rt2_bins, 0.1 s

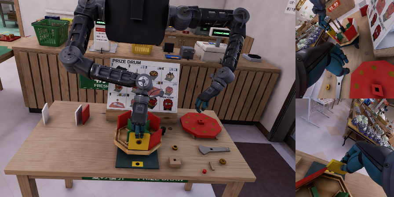R 519 47 968, 0 0 -100, 98 -19 0, 3, tips 14 36 125, 24 52 126, 6 55 125, -10 43 56. L 282 389 972, 0 0 -100, -48 88 0, 16, tips 15 -31 124, 24 -62 125, 6 -62 125, -10 -40 66. Base. Camera 1209 -11 1516, -88 9 -47, 5 99 10

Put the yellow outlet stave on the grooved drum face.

0 127 129 127 128 128 128 255 128 128 128 128 128 128 128 128 128 128 128 128 128 128 128 128 128 128 213 128 128 128 128 128 128 128 128 128 128 128 128 128 128 128
